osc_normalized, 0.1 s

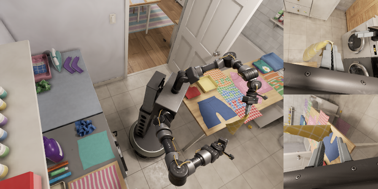R 534 -155 1153, 47 72 -51, 20 -65 -73, 30. L 584 87 1268, 28 -66 -69, -74 -61 28, 2. Base. Camera 77 -801 2238, -19 53 -83, 88 47 9

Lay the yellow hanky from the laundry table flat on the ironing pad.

[0.004, 0.009, -0.012, 0.057, 0.062, -0.062, 0.46, 0.003, -0.001, -0.001, 0.000, 0.014, 0.017, 0.95, 0.000, 0.000, 0.000]
